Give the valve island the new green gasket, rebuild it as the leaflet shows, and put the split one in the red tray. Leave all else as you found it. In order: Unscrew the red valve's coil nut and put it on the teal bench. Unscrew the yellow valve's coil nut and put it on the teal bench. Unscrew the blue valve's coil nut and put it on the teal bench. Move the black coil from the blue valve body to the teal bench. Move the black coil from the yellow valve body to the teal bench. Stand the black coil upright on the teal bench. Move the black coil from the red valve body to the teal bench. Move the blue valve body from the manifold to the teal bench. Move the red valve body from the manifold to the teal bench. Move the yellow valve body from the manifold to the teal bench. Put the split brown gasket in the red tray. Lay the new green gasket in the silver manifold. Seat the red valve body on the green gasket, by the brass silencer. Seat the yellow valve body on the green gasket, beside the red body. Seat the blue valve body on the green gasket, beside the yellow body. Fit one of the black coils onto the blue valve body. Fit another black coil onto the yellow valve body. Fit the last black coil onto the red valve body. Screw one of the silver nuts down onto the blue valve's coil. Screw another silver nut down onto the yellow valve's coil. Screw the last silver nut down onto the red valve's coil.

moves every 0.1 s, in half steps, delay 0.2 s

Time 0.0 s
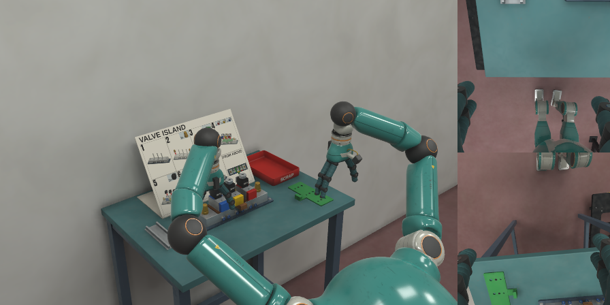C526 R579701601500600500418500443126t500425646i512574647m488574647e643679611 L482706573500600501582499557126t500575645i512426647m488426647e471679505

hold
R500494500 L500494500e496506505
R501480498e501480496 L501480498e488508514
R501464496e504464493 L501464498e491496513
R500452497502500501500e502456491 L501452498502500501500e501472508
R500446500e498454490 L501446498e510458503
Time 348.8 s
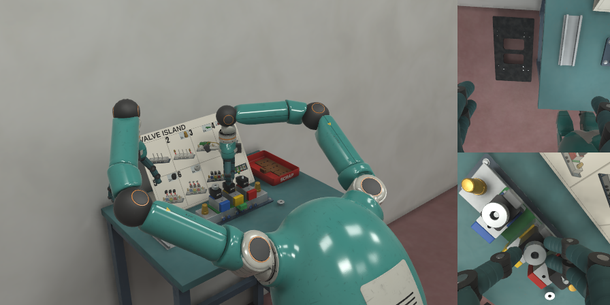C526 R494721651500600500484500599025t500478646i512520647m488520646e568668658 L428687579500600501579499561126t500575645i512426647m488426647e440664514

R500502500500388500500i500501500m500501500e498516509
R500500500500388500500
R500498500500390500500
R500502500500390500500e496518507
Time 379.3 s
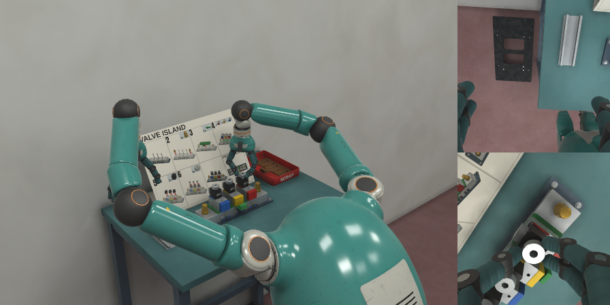C526 R507720660500600500597500478020t500480646i512517647m488517647e577685669 L428687579500600501579499561126t500575645i512426647m488426647e440664514

R503500500500520500500t500517493i500489496m500489496
R503500500500538500500t500517493i500489496m500489496
R503500500500558500500e504490498
R503498500500582500500
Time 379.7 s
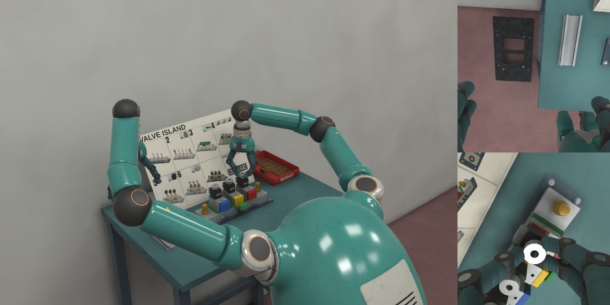C526 R506720660500600500594500467016t500482645i512516646m488515646e577685669 L428687579500600501579499561126t500575645i512426647m488426647e440664514

R503498500498602499500
R501500498498610499500e504484495
R501498498500612500500
R503498497500614500500
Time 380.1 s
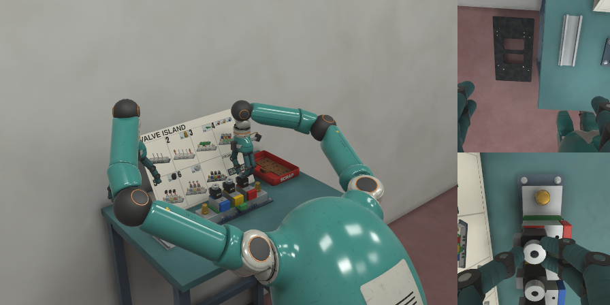C526 R506720660500600500547500412016t500482645i512515646m488515646e578682668 L428687579500600501579499561126t500575645i512426647m488426647e440664514

R501500498498612499500e504486495
R501498498498612499500
R503498497500612500500e505482494
R500500497500612500500
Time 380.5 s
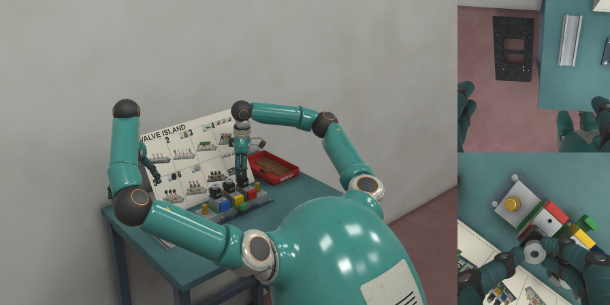C526 R507720660500600500465500406016t500482645i512515646m488515646e579679667 L428687579500600501579499561126t500575645i512426647m488426647e440664514

R500498497500610500500
R500498497500610500500e504480493
R500498497500612500500
R500498497499612502500
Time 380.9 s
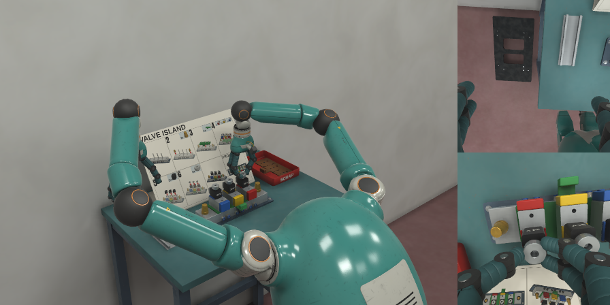C526 R507720660500600501412501453016t500482645i512515646m488515646e579677666 L428687579500600501579499561126t500575645i512426647m488426647e440664514

R498498499499612502500e504484493
R498498499500610500500
R498498499500610500500
R498500499500612500500e502482491
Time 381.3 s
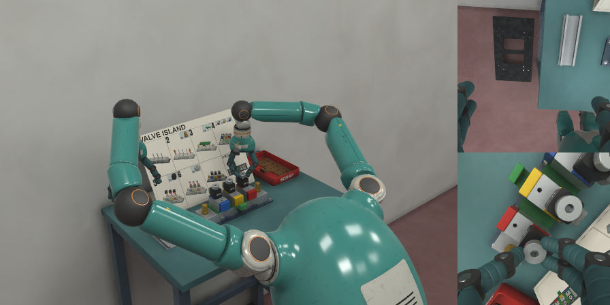C526 R507720660500600500410500544016t500482645i512516646m488515646e580672664 L428687579500600501579499561126t500575645i512426647m488426647e440664514

R498498499500612500500
R498498499500612500500e501480490
R497498500500612500500
R500498500500610500500e502480489
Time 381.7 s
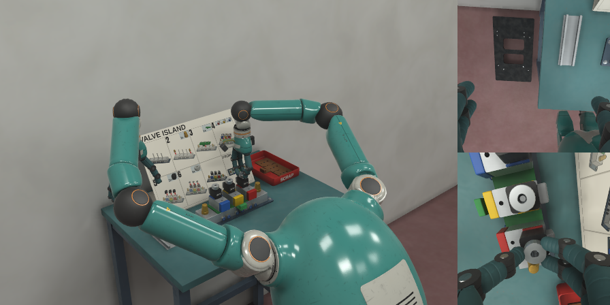C526 R507720660500600500472500596016t500482645i512516646m488515646e581668663 L428687579500600501579499561126t500575645i512426647m488426647e440664514

R500498500500610500500
R500500500500612500500
R500500500500604500500e502480489
R502498501500566500500
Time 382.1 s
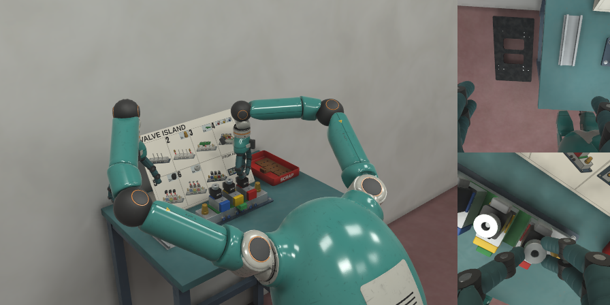C526 R507720660500600500552500585016t500483645i512516646m488515646e581665661 L428687579500600501579499561126t500575645i512426647m488426647e440664514

hold
hold
hold
R502498501500494500500t500508497i500494498m500495498
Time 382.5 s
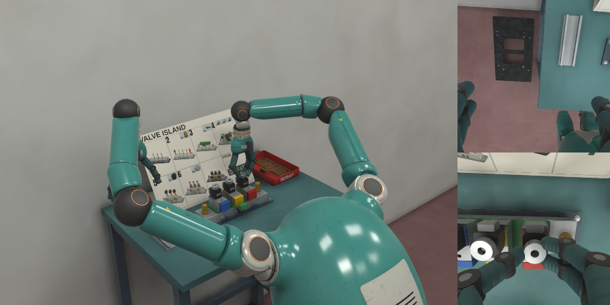C526 R507720660500600500575500567016t500483645i512516646m488515646e581663659 L428687579500600501579499561126t500575645i512426647m488426647e440664514

R502498501500484500500t500501500i500499500m500499500
R502498501500458500500t500499500i500501500m500502500
R500500500500428500500t500498500i500503500m500503500
R500502500500406500500t500497499i500504500m500504500e499512507
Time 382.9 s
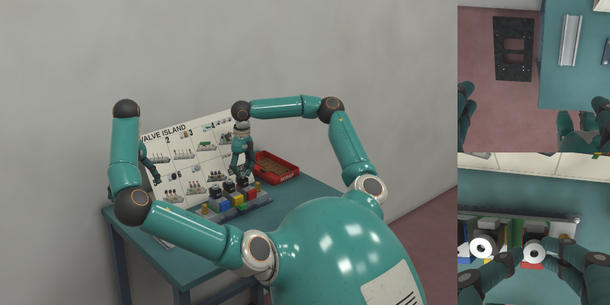C526 R507720660500600500563500577019t500480646i512517646m488516646e581664660 L428687579500600501579499561126t500575645i512426647m488426647e440664514

R500500500500396500500
R500500500500390500500
R500502500500388500500m500502500e499518510
R500500500500390500500i500501500m500502500
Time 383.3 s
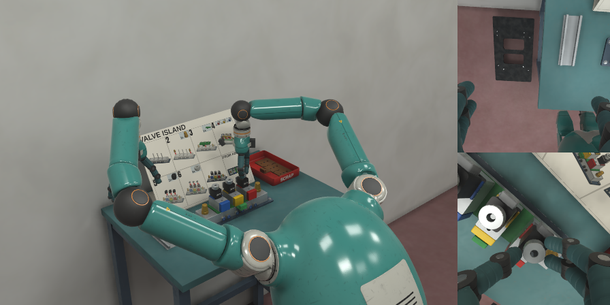C526 R507720660500600500504500600025t500478645i512520646m488519646e581666661 L428687579500600501579499561126t500575645i512426647m488426647e440664514

R500500500500388500500i500501500
R500500500500388500500e498518509
R500500500500388500500i500501500
R500500500500390500500e498514506
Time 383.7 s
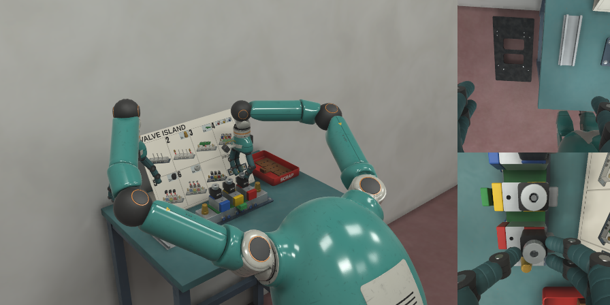C526 R507720660500600500421500562027t500477645i512521647m488521646e580671664 L428687579500600501579499561126t500575645i512426647m488426647e440664514

R500502500500390500500
R500500500500388500500
R500500500500388500500e498514506
R500500500500390500500
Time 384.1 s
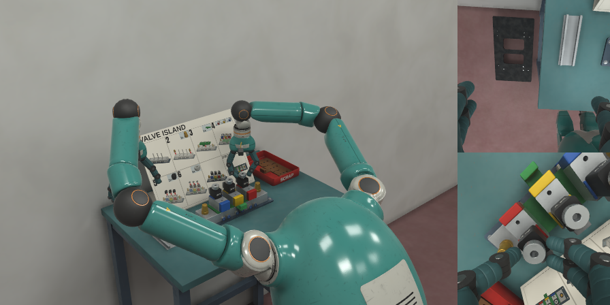C526 R507720660500600500400500494027t500477645i512522647m488522646e580674665 L428687579500600501579499561126t500575645i512426647m488426647e440664514

R500500500500390500500e496512505
R498502499500388500500
R500500500500388500500
R500500500500388500500e497510503
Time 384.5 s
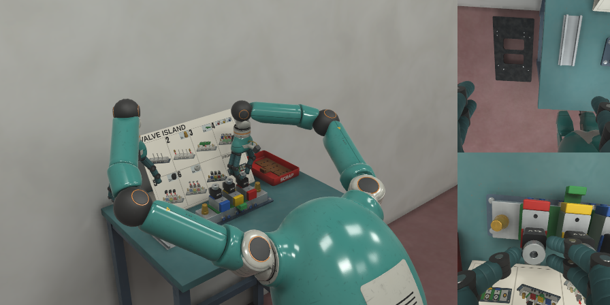C526 R507720660500600500446500416027t500477645i512522647m488522646e579678667 L428687579500600501579499561126t500575645i512426647m488426647e440664514

R500500500500390500500
R500500500502390501500
R500502500502388501500e496514505
R500500500500388500500
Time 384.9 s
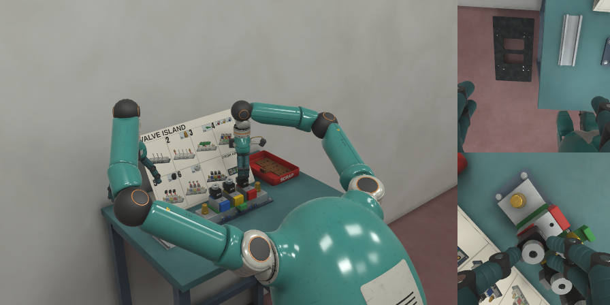C526 R507720660500600500516500401027t500477645i512522647m488522646e578680668 L428687579500600501579499561126t500575645i512426647m488426647e440664514

R500500500500388500500e497512503
R500502500500390500500
R500500500500398500500
R500500500500434500500e497502500
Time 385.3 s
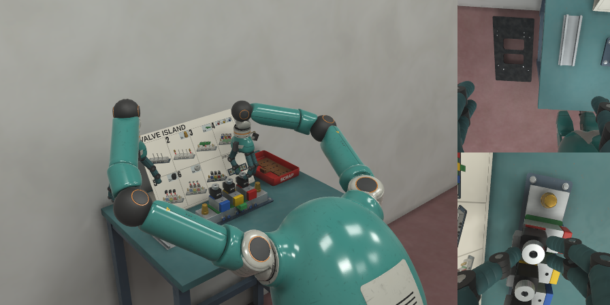C526 R507721660500600500589500454027t500477645i512522647m488522646e577684669 L428687579500600501579499561126t500575645i512426647m488426647e440664514

hold
hold
hold
R500500500500502500500t500503500i500496500m500496500
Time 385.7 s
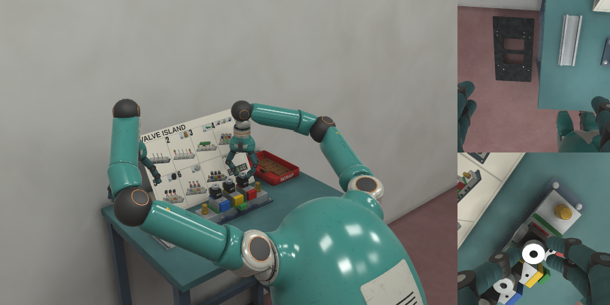C526 R507720660500600500598500482027t500477645i512522647m488522646e577685669 L428687579500600501579499561126t500575645i512426647m488426647e440664514

R500500500500504500500t500504500i500495500
R500500500500504500500i500495500m500496500
R500500500500504500500t500499500i500495500m500495500
R500500500500506500500t500501500i500499500m500499500
R500500500500506500500t500507498i500496498m500497499
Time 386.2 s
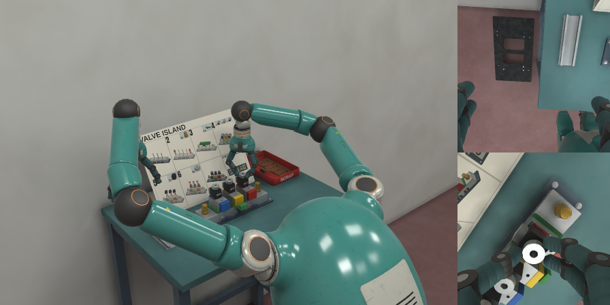C526 R507720660500600500598500479021t500480645i512517647m488518646e577685669 L428687579500600501579499561126t500575645i512426647m488426647e440664514

R500500500500510500500t500513496i500492497m500493497
R500500500500520500500t500516494i500489496m500490496
R503500500500538500500t500514494
R503500500500558500500t500515494i500488496m500489496e504490498
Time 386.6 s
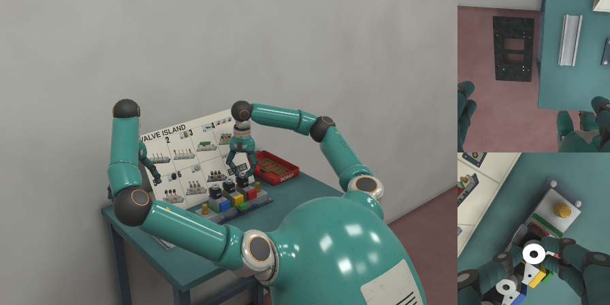C526 R506721660500600500596500473017t500481645i512516646m488516646e577684669 L428687579500600501579499561126t500575645i512426647m488426647e440664514

R501500498500582500500e509470492
R501498498500602500500i500489496
R501498498498610499500e507476492
R501500498498612499500
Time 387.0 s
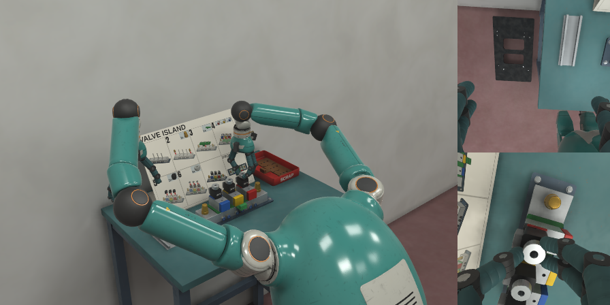C526 R507721660500600500577500437016t500482645i512515646m488515646e578682668 L428687579500600501579499561126t500575645i512426647m488426647e440664514

R501498498500612500500
R501498498500610500500e504486495
R501500498500610500500
R501500498500612500500e504482493
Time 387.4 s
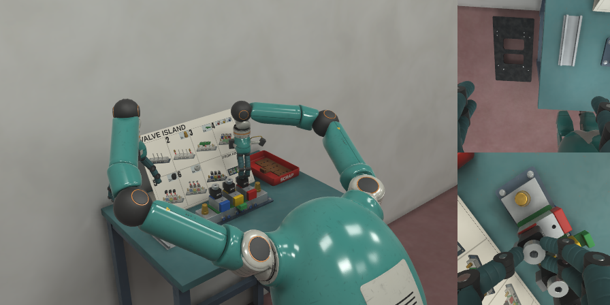C526 R507721660500600500496500400016t500482645i512515646m488515646e579677667 L428687579500600501579499561126t500575645i512426647m488426647e440664514

R501498498500612500500
R500498497498612499500
R500498497498612499500e504482493
R500498497500610500500
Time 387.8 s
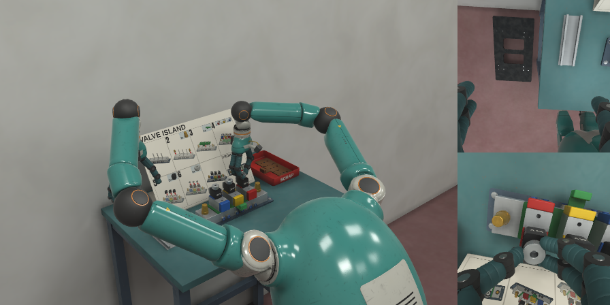C526 R507721660500600501423501436016t500482645i512515646m488515646e580674665 L428687579500600501579499561126t500575645i512426647m488426647e440664514

R500498497500610500500
R500500497500612500500
R500498497500612500500
R500498497500612500500e502484491
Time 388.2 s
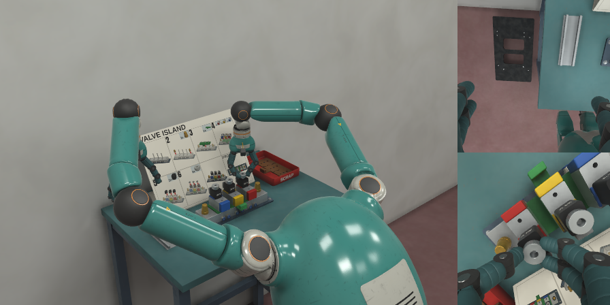C526 R507721660501600500400501503016t500482645i512515646m488515646e580671664 L428687579500600501579499561126t500575645i512426647m488426647e440664514

R498498499500612500500
R498498499500610500500e503482490
R498500499500610500500
R498498499500612500500e500478487
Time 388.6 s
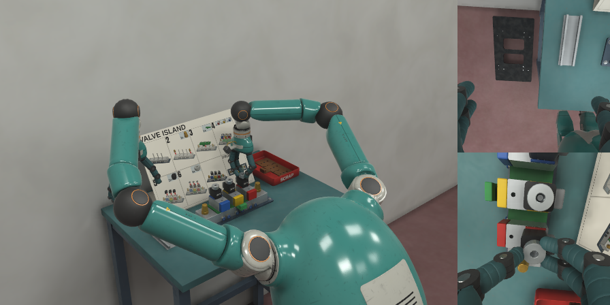C526 R507721660501600500444500583016t500482645i512515646m488515646e581668662 L428687579500600501579499561126t500575645i512426647m488426647e440664514

R500498500500612500500
R500498500500610500500
R500498500500610500500
R500500500500604500500
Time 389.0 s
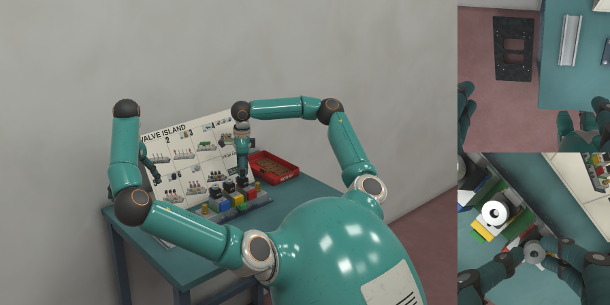C526 R507721660500600500514500599016t500482645i512515646m488515646e581664660 L428687579500600501579499561126t500575645i512426647m488426647e440664514

R500498500500566500500
R500498500500524500500
hold
hold
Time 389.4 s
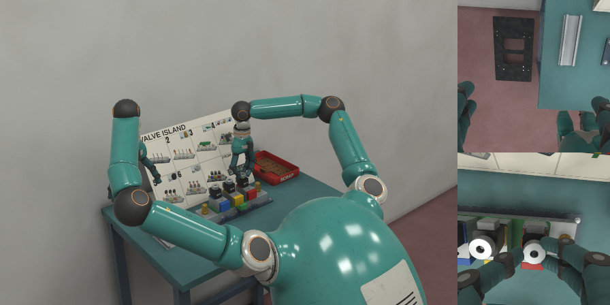C526 R507721660500600500574500567016t500482645i512515646m488515646e581662659 L428687579500600501579499561126t500575645i512426647m488426647e440664514

R500498500500494500500t500512495i500492497m500492497
R500500500500484500500t500504499i500497499m500497499
R500500500500458500500t500499500i500501500m500501500
R500498500500428500500t500498500i500502500m500502500e500508506
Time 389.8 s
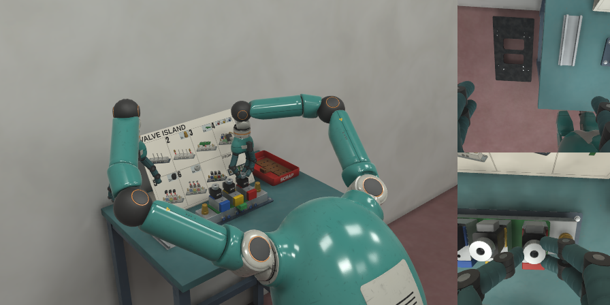C526 R507721660500600500572500569016t500482645i512515646m488515646e581663659 L428687579500600501579499561126t500575645i512426647m488426647e440664514

R500500500500406500500t500497500i500503500m500503500
R500500500500396500500m500503500
R500500500500390500500t500498500e499518510
R500500500500388500500t500499500i500502500m500502500
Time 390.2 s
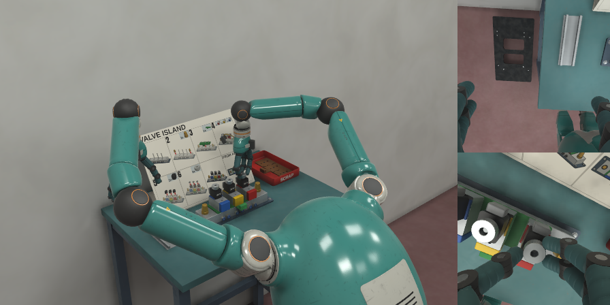C526 R507720660500600500533500594022t500479645i512518646m488517646e581664660 L428687579500600501579499561126t500575645i512426647m488426647e440664514

R500500500500388500500i500502500m500502500
R502500501500390500500i500502500m500502500e501516508
R500500500500390500500
R498500499502388501500i500501500
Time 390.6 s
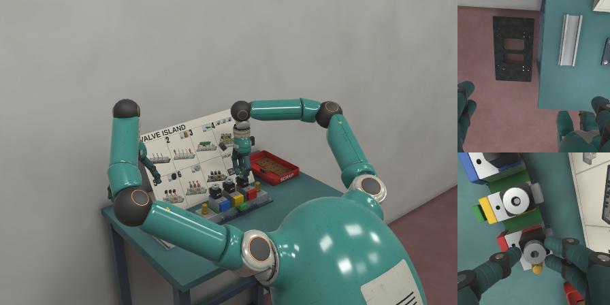C526 R507720660500600500453500588026t500477645i512520646m488520646e580669663 L428687579500600501579499561126t500575645i512426647m488426647e440664514

R500502500500388500500e499514507
R502500501500390500500
R500500500500390500500
R500500500500388500500e498514506
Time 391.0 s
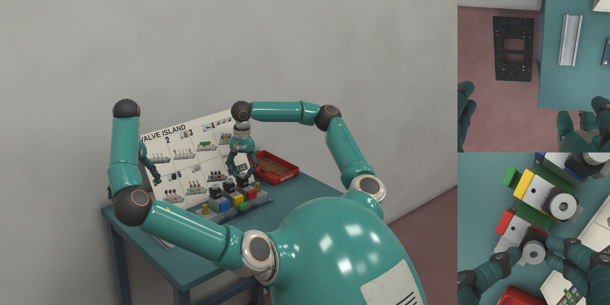C526 R507720660500600500401500515027t500477645i512522647m488521646e580673665 L428686579500600501579499561126t500575645i512426647m488426647e440664514

R500500500500388500500
R498500499500388500500
R500502500500388500500e496514505
R500500500500390500500
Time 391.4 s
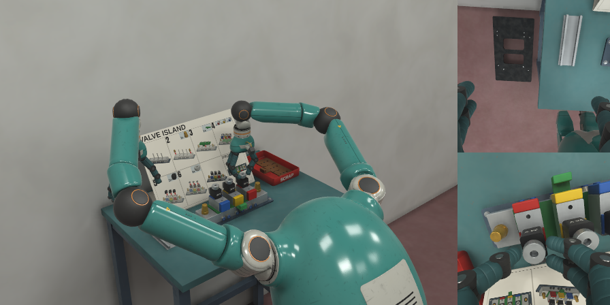C526 R507720660500600500423500437027t500477645i512522647m488521646e579677666 L428687579500600501579499561126t500575645i512426647m488426647e440664514

R500498500500390500500
R500500500500388500500e499512504
R500500500502388501500
R500500500502390501500
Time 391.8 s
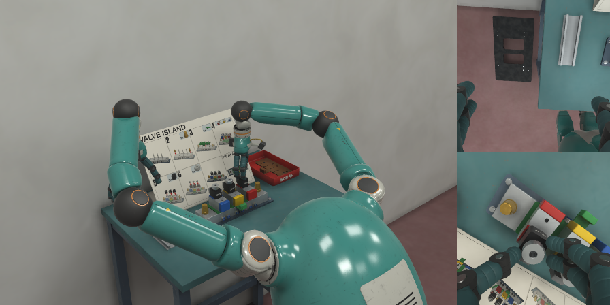C526 R507720660500600500495500400027t500477645i512522647m488521646e578680667 L428687579500600501579499561126t500575645i512426647m488426647e440664514

R500502500500390500500e496516505
R500500500500388500500
R500498500500388500500e496508502
R500500500500396500500
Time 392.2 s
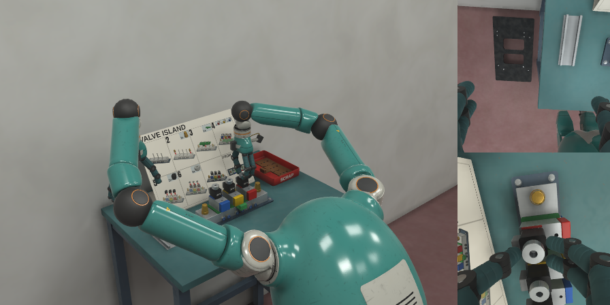C526 R507721660500600500563500422027t500477645i512522647m488521646e578682668 L428687579500600501579499561126t500575645i512426647m488426647e440664514

R500500500502434501500
hold
hold
hold
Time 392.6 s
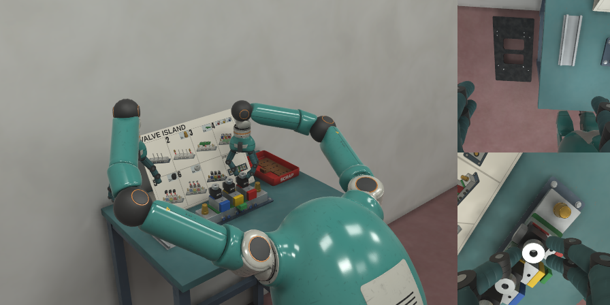C526 R507720660500600500598500482027t500477645i512522647m488521646e577684669 L428687579500600501579499561126t500575645i512426647m488426647e440664514

R500500500498502499500t500505500i500495500m500496500
R500500500498504499500
R500500500500504500500i500495500
R500500500500504500500t500499500i500495500m500496501
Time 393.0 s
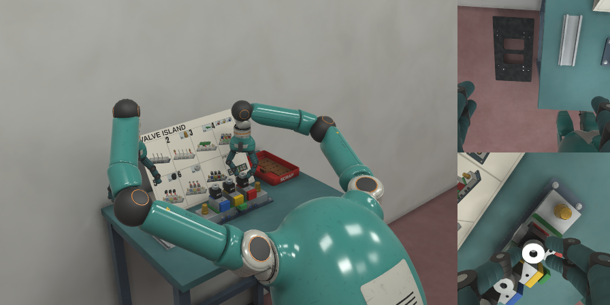C526 R507720660500600500598500480022t500480646i512519647m488519646e577684669 L428687579500600501579499561126t500575645i512426647m488426647e440664514

R502500501500506500500
R500502500500506500500t500507498i500496499m500498499
R500502500500510500500t500514495i500494497m500494497
R500500500500520500500t500516494i500492496m500492496
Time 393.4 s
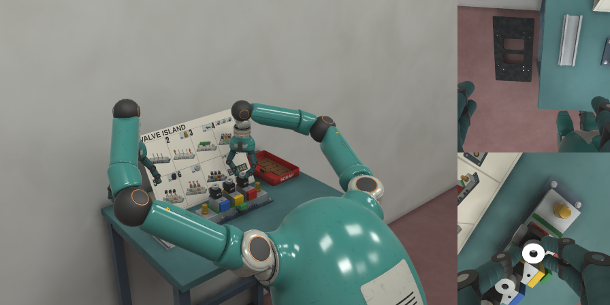C526 R507720660500600500597500477019t500479646i512515647m488516647e577684669 L428687579500600501579499561126t500575645i512426647m488426647e440664514

R501500498500538500500
R501500498500558500500t500515494i500490496m500491496e507490498
R501498498500582500500t500516494
R501498498500602500500
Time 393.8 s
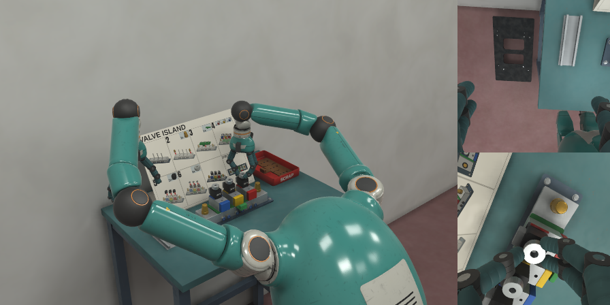C526 R507721660500600500587500451016t500482645i512515646m488515646e578683669 L428687579500600501579499561126t500575645i512426647m488426647e440664514

R501498498498610499500e504484495
R501498498498610499500
R501498498500612500500
R500498497500612500500e505482494
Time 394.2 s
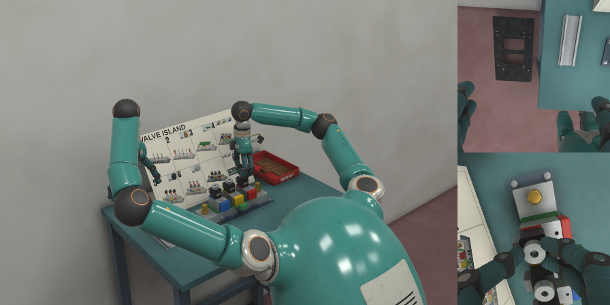C526 R507721660500600500537500407016t500482645i512515646m488515645e578681668 L428687579500600501579499561126t500575645i512426647m488426647e440664514

R500498497500612500500
R500498497500612500500
R500498497500612500500e502484494
R500498497499612502500
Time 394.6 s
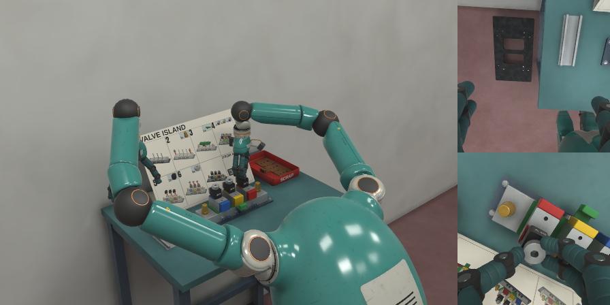C526 R507721660500600501446501416016t500482645i512515646m488515645e579678667 L428687579500600501579499561126t500575645i512426647m488426647e440664514

R500498497499610502500e504480493
R498498496498610499500
R497498497498612499500
R497498497500612500500e502482491
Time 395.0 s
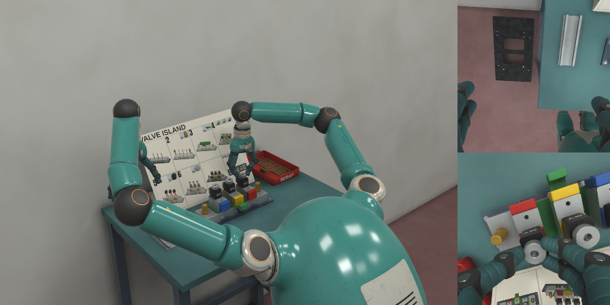C526 R507721660500600500404500473016t500482645i512515646m488516645e580675666 L428687579500600501579499561126t500575645i512426647m488426647e440664514

R497498497502612501500
R497498497502610501500
R498498499500610500500e505482491
R498498499500612500500
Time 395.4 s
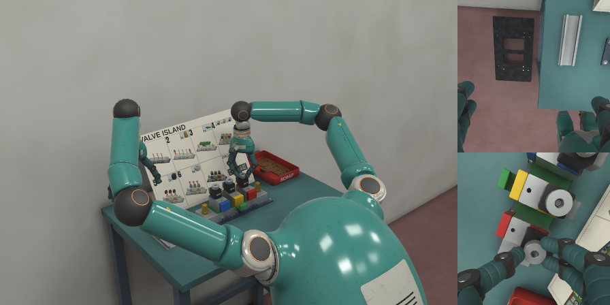C526 R507721660501600500421500562016t500482645i512515646m488516645e580671664 L428687579500600501579499561126t500575645i512426647m488426647e440664514

R497498500500612500500e502480489
R497498500500610500500
R498498499500610500500
R498498499500612500500e503478487
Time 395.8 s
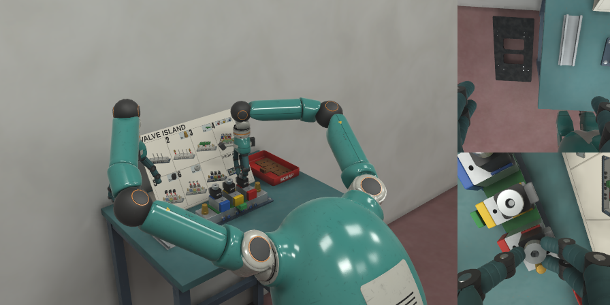C526 R507721660501600500482500598016t500482645i512515646m488516645e580668662 L428687579500600501579499561126t500575645i512426647m488426647e440664514

R498498499500612500500
R500498500500604500500i500488496m500490497
R500498500500566500500
hold
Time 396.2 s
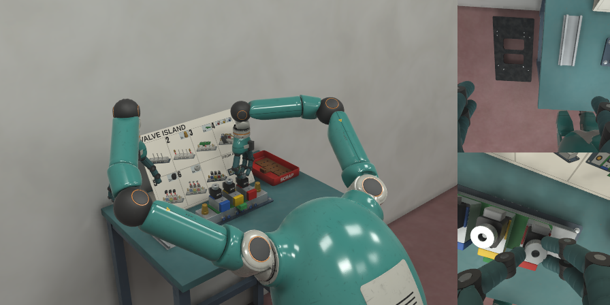C526 R506721660500600499567500574016t500483645i512516646m488516646e581663659 L428687579500600501579499561126t500575645i512426647m488426647e440664514

hold
R500498500500500500500
Rt500511496i500490497m500492498
R500500500500494500500t500504499i500497499m500497499
R500500500500484500500t500499500i500501500m500501500
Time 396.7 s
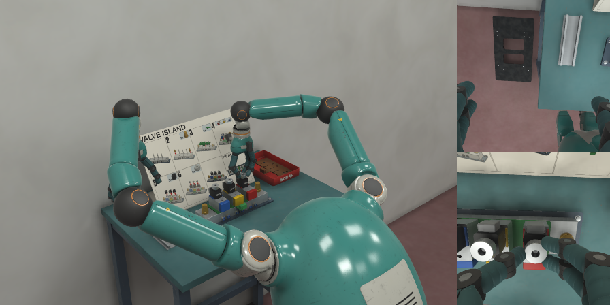C526 R506721660500600500575500567016t500483645i512516646m488517646e581663659 L428687579500600501579499561126t500575645i512426647m488426647e440664514

R500500500500458500500t500498500i500502500m500502500e502502501
R500500500500430500500t500497500i500503500m500503500
R500500500500406500500t500497500m500503500
R500500500502394501500i500502500e501516511
